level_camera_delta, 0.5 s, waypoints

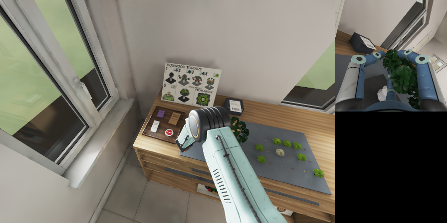R 302 624 489, 85 -17 50, 46 -20 -86, 35, tips 0 -25 147, 22 12 146, -24 13 146. Base. Head 15 48. Camera 1570, 0 74 67, 100 0 0

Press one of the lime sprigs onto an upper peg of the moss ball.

R488504516500500500525t500487500i510507500m491506500 B500500500
